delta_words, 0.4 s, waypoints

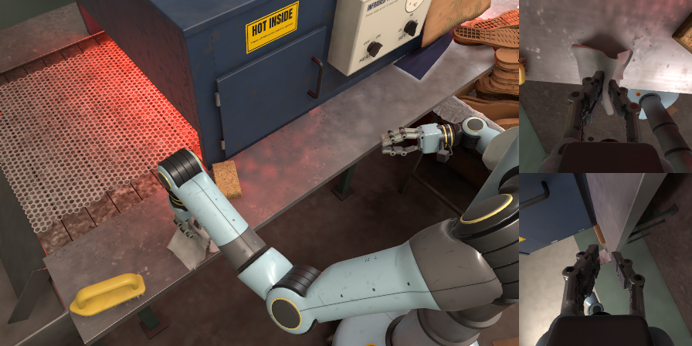R 346 887 744, -97 23 1, 22 93 -29, 20. L -156 857 465, -2 100 0, 76 1 65, 3. Camera 934, 0 81 59, 100 0 0

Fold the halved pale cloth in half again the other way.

R right 0 L left 9 up 33 away 9 tipaway 1 ccw 9 tipleft 2 open 2
